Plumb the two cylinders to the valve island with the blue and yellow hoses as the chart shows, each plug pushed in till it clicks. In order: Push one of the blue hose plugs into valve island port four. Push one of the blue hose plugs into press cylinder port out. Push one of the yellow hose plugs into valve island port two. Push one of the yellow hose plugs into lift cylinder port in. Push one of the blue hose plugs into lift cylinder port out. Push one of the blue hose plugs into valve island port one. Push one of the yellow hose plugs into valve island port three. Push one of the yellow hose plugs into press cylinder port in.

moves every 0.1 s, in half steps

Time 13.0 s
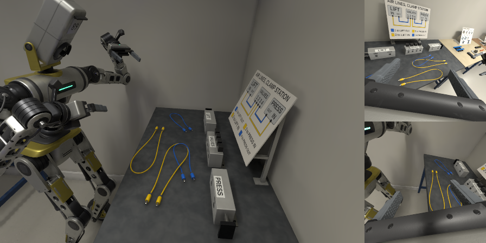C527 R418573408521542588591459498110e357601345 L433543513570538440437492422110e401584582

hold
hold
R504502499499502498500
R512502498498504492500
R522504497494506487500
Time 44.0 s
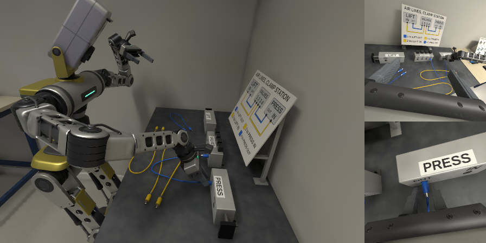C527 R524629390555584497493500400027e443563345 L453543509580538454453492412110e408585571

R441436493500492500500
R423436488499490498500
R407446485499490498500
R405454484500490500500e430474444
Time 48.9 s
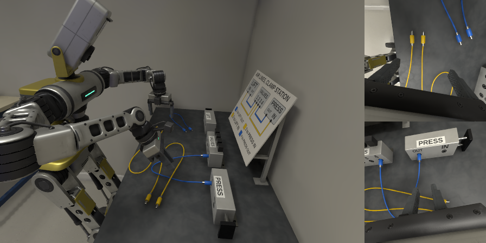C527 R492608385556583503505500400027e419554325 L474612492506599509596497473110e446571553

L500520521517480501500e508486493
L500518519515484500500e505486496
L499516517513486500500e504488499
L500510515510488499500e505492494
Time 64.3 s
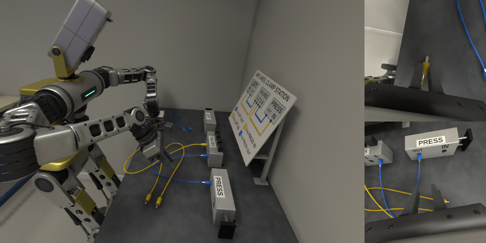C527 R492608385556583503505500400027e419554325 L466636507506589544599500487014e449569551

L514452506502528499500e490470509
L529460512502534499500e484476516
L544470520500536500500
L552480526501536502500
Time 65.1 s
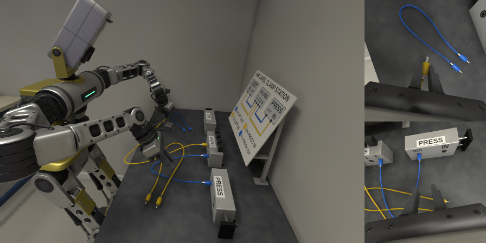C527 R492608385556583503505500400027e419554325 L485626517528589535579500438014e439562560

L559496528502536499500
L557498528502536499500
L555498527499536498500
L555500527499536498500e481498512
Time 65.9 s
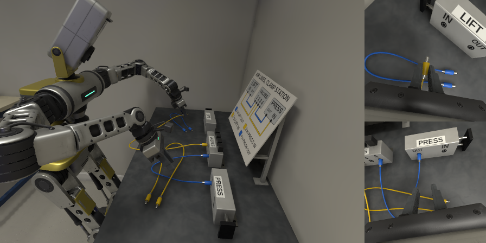C527 R492608385556583503505500400027e419554325 L509626528542589518538500408014e432562564

L552508526500536500500
L553512523499536498500
L555516521499536498500
L557518516502534499500
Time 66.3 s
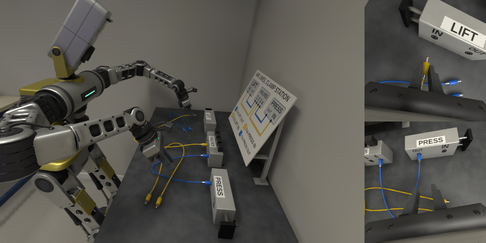C527 R492608385556583503505500400027e419554325 L520629534545589505512500401014e433564563

L557518509502532499500
L547516502499524498500
L533514498499516498500
L518508498
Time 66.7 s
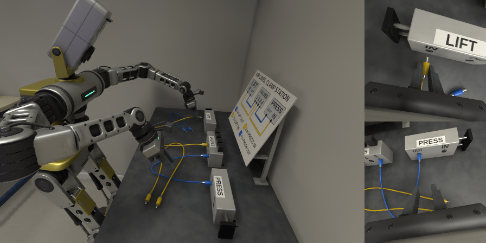C527 R492608385556583503505500400027e419554325 L531633534546589497493500400014e440566559

hold
hold
hold
hold
L504500499
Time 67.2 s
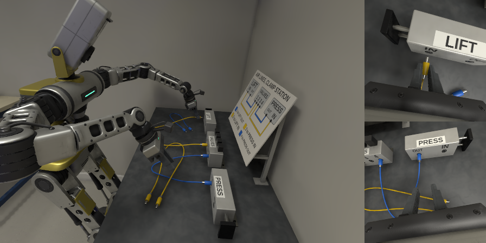C527 R492608385556583503505500400027e419554325 L532633534546589497493500400014e440566559

L508498498501500502500
L510498499
L510498499
L508500500
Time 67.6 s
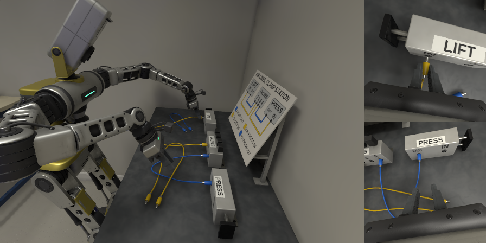C527 R492608385556583503505500400027e419554325 L534632534545589497493500400014e442566557

L510500499
L510500499
L511500501
L512500498
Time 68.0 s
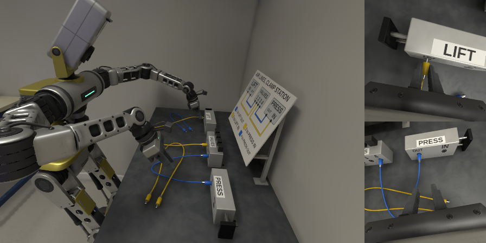C527 R492608385556583503505500400027e419554325 L535633534545589497493500400014e444566556

L514500498
L514500498
L516500499e510496493
L518500498e512494490
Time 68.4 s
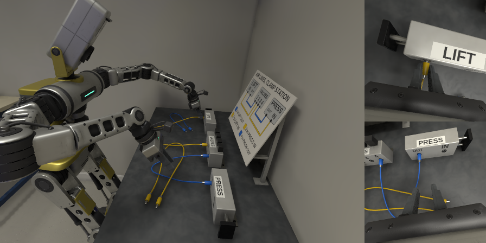C527 R491608385556583503506500400027e419554325 L537633534544590497493500400014e445566554

L521500500
L516500499
hold
L508498500
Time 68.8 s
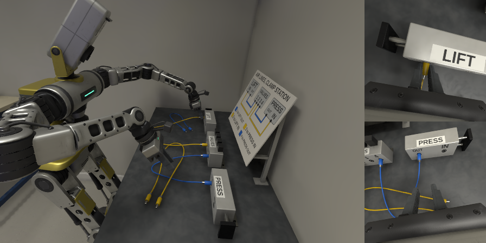C527 R491608385556583503505500400027e419554325 L538633534544590497493500400014e446566553

L504498501
L500498500
L496498499
L494498500
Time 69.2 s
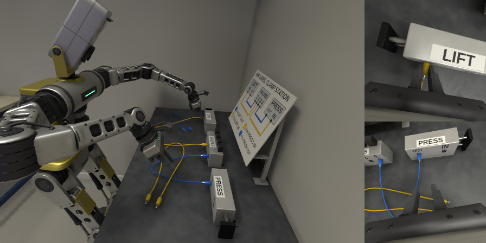C527 R492608385556583503505500400027e419554325 L538633534545589497493500400014e445565554

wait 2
L498498501500500500500
hold
L498498501
hold
L500500500
hold
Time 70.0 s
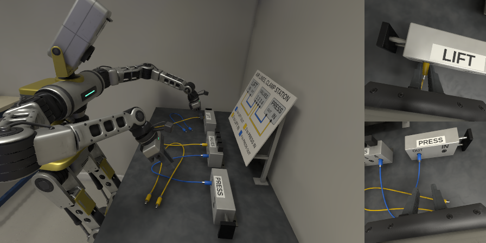C527 R492608385556583503505500400027e419554325 L538633534545589497493500400014e445565554

hold
hold
L500500500500500500514
hold
L498498501
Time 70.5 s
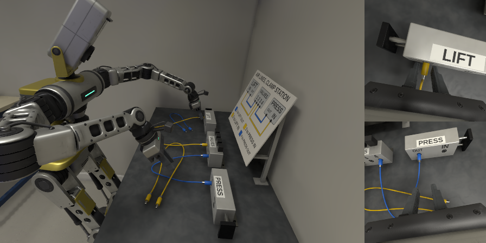C527 R492608385556583503505500400027e419554325 L538633534545589497493500400028e445565554

L492488500500502500500
L481474500500504500500
L479462498499514498500
L480460496499526496500
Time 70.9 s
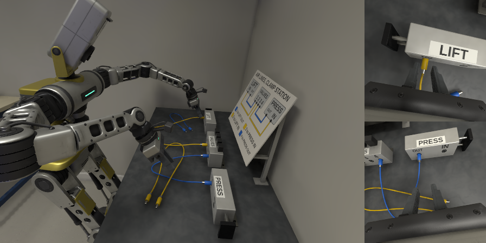C527 R492608385556583503505500400027e419554325 L534628534546589495488501401028e442564558

L477468495499534496500
L474480491499536496500
L471490486496536495500
L468498485496536495500
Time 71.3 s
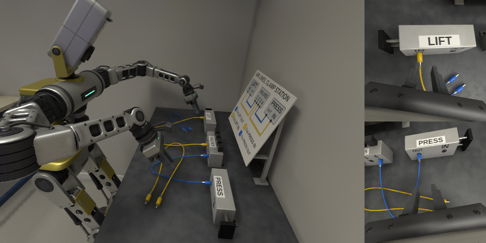C527 R492608385556583503505500400027e419554325 L529623532546587481462500407028e435564562

L466500484497536497500
L463504482497536497500
L463504482496536495500
L463502482496536495500
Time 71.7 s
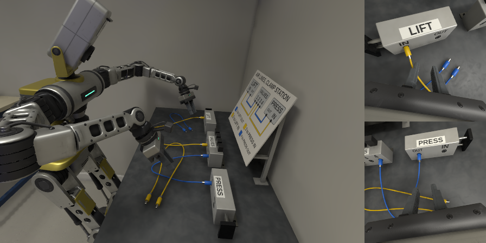C527 R492608385556583503505500400027e419554325 L521623528542585467439500421028e429565566

L462504480497536497500
L464504480497536497500
L469508480497536497500
L474512479495536497500
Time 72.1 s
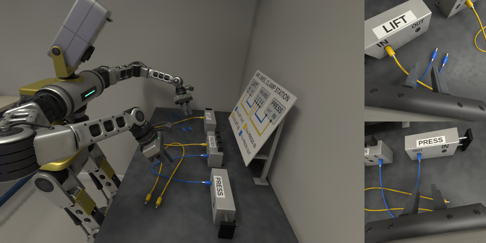C527 R492608385556583503505500400027e419554325 L513624524534583455419501441028e426567568

L485516479496528499500
L497518482497520499500
L500512487
L501504496500502500500
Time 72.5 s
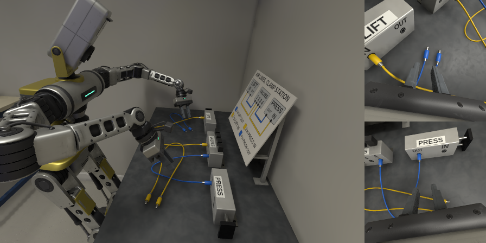C527 R492608385556583503505500400027e419554325 L511627520527581448411500454028e428568566

L500502500
hold
hold
hold
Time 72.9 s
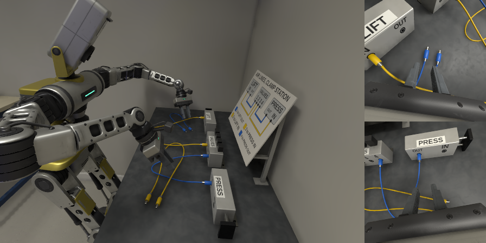C527 R492608385556583503505500400027e419554325 L511628520527581448411500454028e428568566

L504506492
L508512485
L514524472
L520534462e532502482
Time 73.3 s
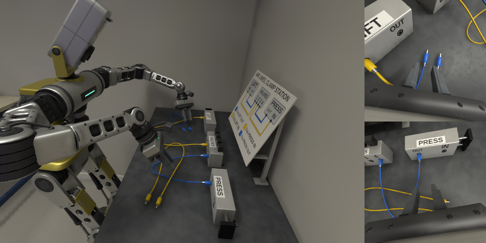C527 R492608385556583503505500400027e419554325 L514631515527581448411500454028e431569565

L522540462
L518538469
L509534481
L505522490
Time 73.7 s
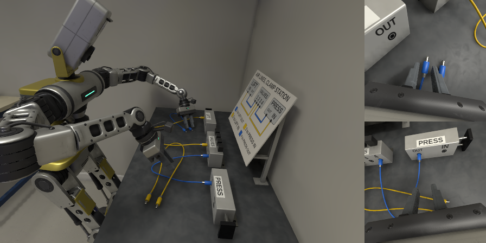C527 R492608385556583503505500400027e419554325 L517639509527581448411500454028e437571561

L503512497
hold
L500500500
L500500500500500500472
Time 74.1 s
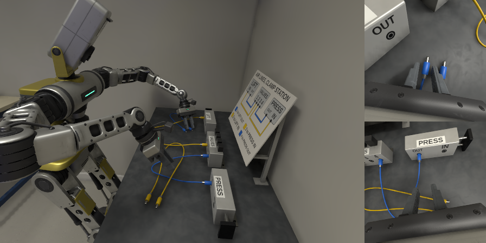C527 R492608385556583503505500400027e419554325 L517640509527581448411500454028e438572560

L500500500
hold
hold
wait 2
L500486500500498500500
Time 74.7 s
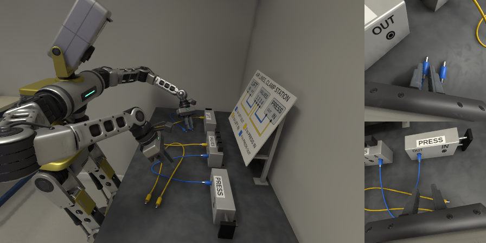C527 R492608385556583503505500400027e419554325 L517640509527581448411500454014e438572560

L500474500500492500500
L500472500500482500500
L501476502501472502500
L503476503503466501500
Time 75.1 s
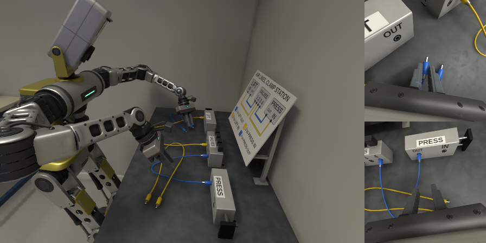C527 R492608385556583503505500400027e419554325 L517635509533582453418500443014e435569562

L503480503503464501500
L505482503500464500500
L509484501500464500500
L510488499501464502500
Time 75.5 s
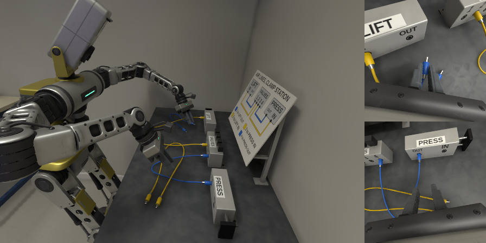C527 R492608385556583503505500400027e419554325 L518631510544582464436500423014e433566564

L511492496501464502500
L515496495501464502500
L519498494500464500500
L522502495500464500500e526490481
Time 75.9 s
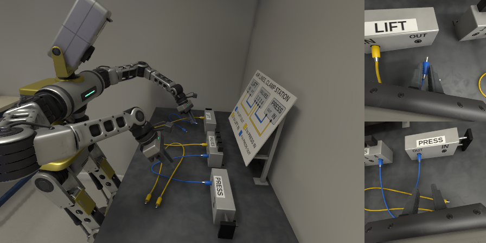C527 R492608385556583503505500400027e419554325 L522629509551583477459500409014e437565561

L525506499500464500500
L530508503501464502500
L528512504501466502500
L522508504500474500500
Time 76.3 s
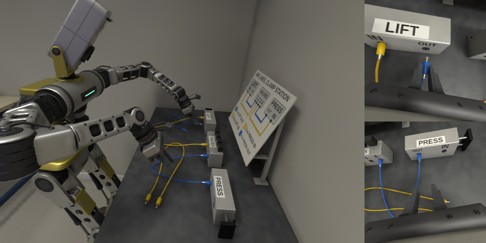C527 R492608385556583503505500400027e419554325 L528631509555583492485500401014e443564556

L513506502500482500500
L506504500
hold
hold
L500498500
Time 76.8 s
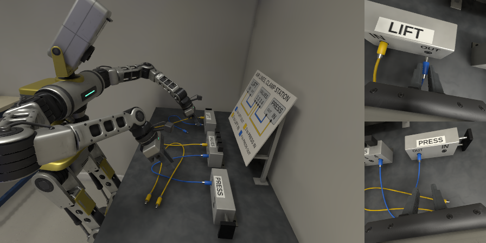C527 R492608385556583503505500400027e419554325 L530632509555583496492500400014e445565554

L504498499498498501500
L508498500
L510500499
L512502498
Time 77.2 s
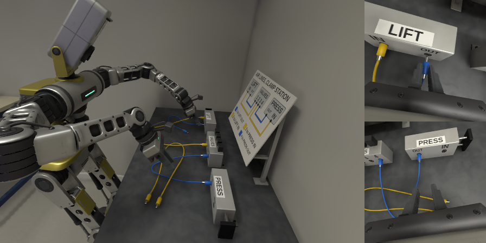C527 R492608385556583503505500400027e419554325 L531632509555583496493500400014e446565554

L511500496
L510500499
L508500500
L510498497
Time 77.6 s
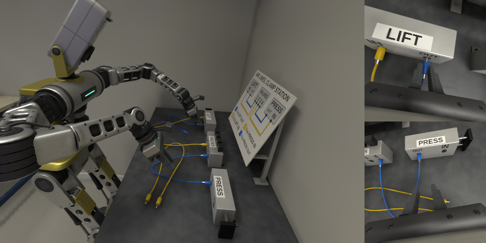C527 R492608385556583503505500400027e419554325 L533632509555584496493499400014e448565552

L514498498
L516498497
L516498497
L518498497
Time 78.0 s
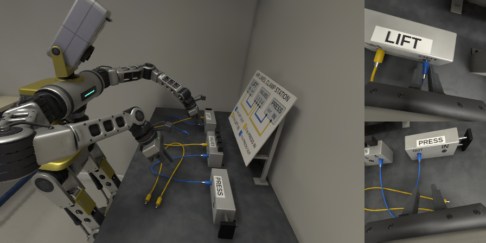C527 R491608385556583503506500400027e419554325 L534632509554584496494500400014e449565551

L520498498
L522498497
hold
L516498497
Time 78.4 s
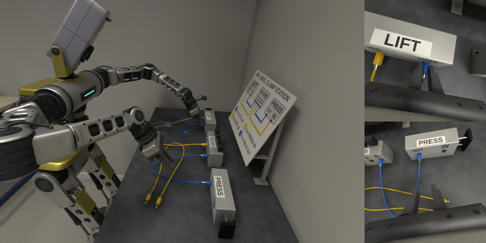C527 R491608385556583503506500400027e419554325 L536632509553585496494500400014e450565550

L512498498
L508498498
L504498499
L499498498
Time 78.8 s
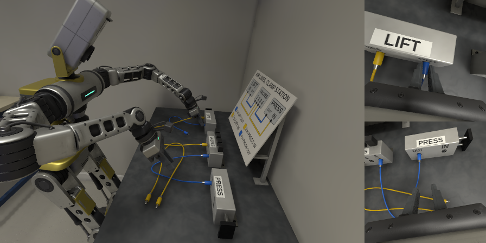C527 R492608385556583503505500400027e419554325 L536632509554584496493500400014e449565551

L497498499
hold
hold
L497496499500500500514
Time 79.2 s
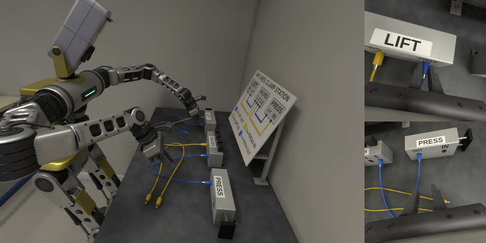C527 R492608385556583503505500400027e419554325 L536632509555583496493500400014e449565551

hold
hold
hold
L498500501
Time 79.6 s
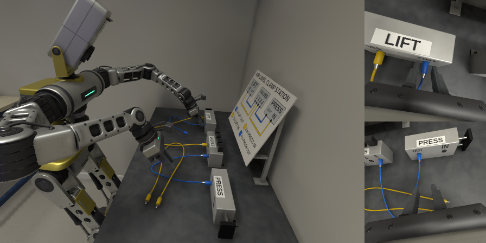C527 R492608385556583503505500400027e419554325 L535632509555583496493500400028e449565551

L492490500
L484476501499504498500
L475462500499516498500
L468458499500526500500e467480529
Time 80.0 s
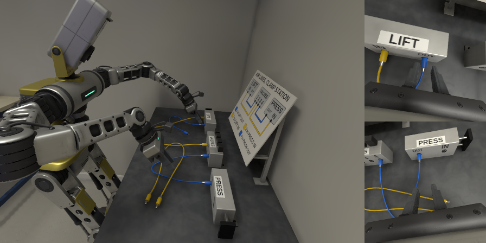C527 R492608385556583503506500400027e419554325 L531625509555583491485500401028e445563555

L460472500500532500500
L456486499500534500500
L451496498500534500500
L447500498500534500500
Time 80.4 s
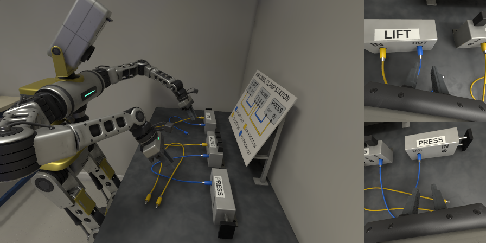C527 R492608385556583503506500400027e419554325 L521623508552583478461500408028e436562561

L444504501500534500500
L446504500499534498500
L446504500499534498500
L445504498498534501500
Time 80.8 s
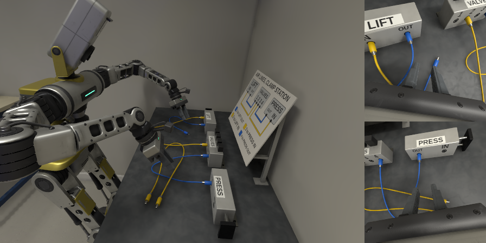C527 R492608385556583503506500400027e419554325 L508623509545582465439500421028e426564567

L451506497498534501500
L460510494500530500500
L480518490500522500500
L498520488500516500500
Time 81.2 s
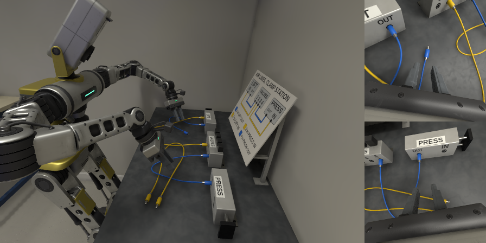C527 R492608385556583503505500400027e419554325 L502626507537582457424500435028e422565569

L504512492
L501504497
hold
hold
L506506494
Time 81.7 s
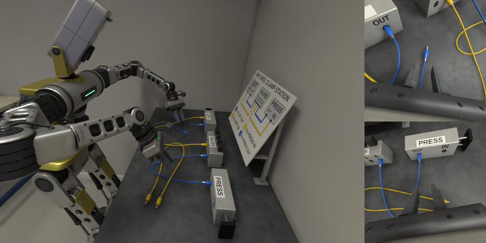C527 R492608385556583503505500400027e419554325 L502627506537582456423500436028e423565569

L513512488
L522526476501498502500
L531536465e551500476
L530544463500498500500e552502471
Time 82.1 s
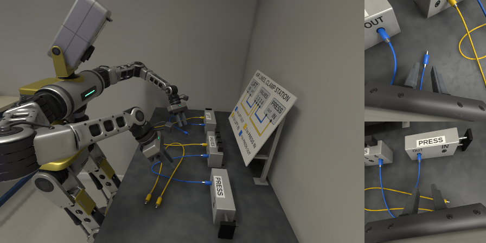C527 R492608385556583503505500400027e419553325 L507632501536582456423499436028e431566565

L524542469500496500500
L513536481
L506524492
L502512499
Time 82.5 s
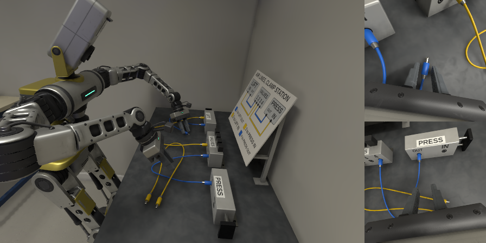C527 R492608385556583503505500400027e419554325 L510640496537582457424499434028e437567561

hold
L500500500
L500500500500500500472
hold
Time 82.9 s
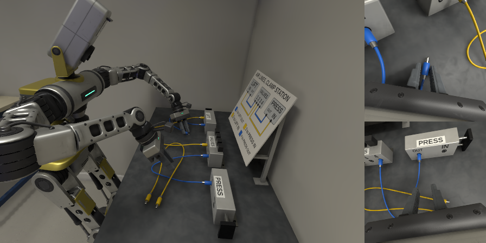C527 R492608385556583503505500400027e419554325 L510641497537582457424499434014e437568561

hold
hold
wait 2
L500486500
L501472497499496498500
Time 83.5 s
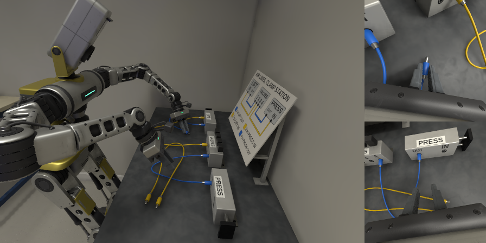C527 R492608385556583503505500400027e419554325 L510640497537582457424499434014e437567561

L503456495500484500500
L505448488500474500500
L510454472500470500500
L515468455500468500500
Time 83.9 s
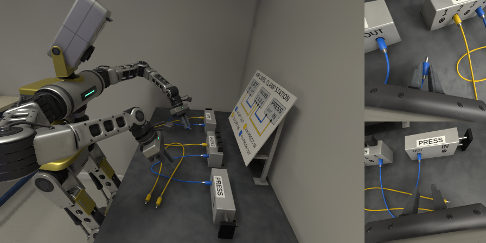C527 R492608385556583503505500400027e419554325 L512629492545582465439500421014e437564561

L520478443500466500500
L519484440500464500500e553486454
L519494440501464502500e558490444
L519502440501466502500e555498441
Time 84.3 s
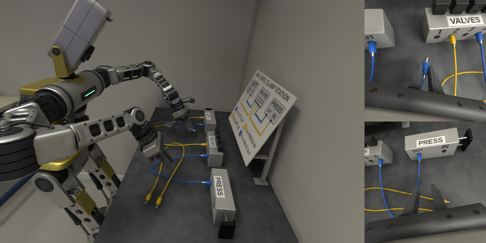C527 R492608385556583503505500400027e419554325 L516626479552583478461500408014e448561551

L517510440500466500500e553502435
L519514446500466500500
L530518455500468500500
L539526469500472500500
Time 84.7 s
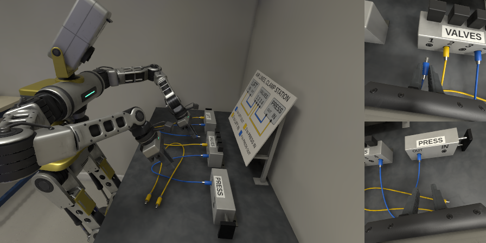C527 R492608385556583503505500400027e419554325 L522630468555583492485500401014e459563536

L539520484500480500500
L532512496500488500500
L517506501
L504502501
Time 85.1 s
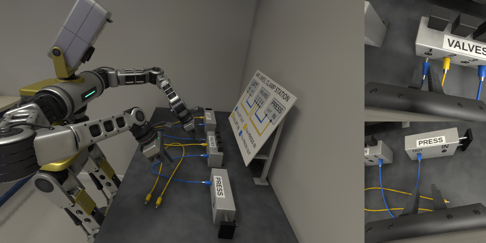C527 R492608385556583503505500400027e419554325 L527633467556583496493500400014e463566529

hold
hold
L502500499
L506500498
L510500497499500503500
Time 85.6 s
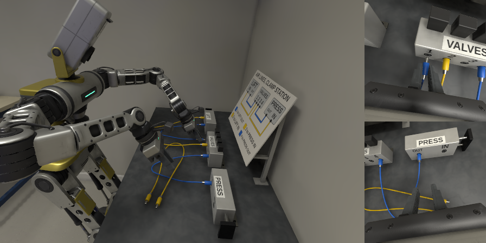C527 R492608385556583503505500400027e419554325 L528632467556583496493500400014e463566529

L510500499
L510500499500500500500
L510498499
L510498499
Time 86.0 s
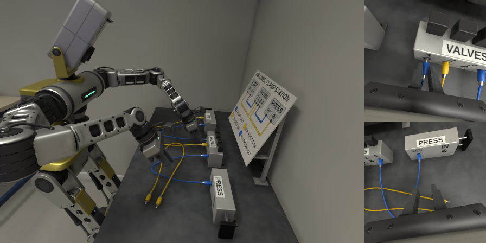C527 R492608385556583503505500400027e419554325 L530632466555583496493500400014e464566528

L512498498
L514498498
L514498498
L514498498
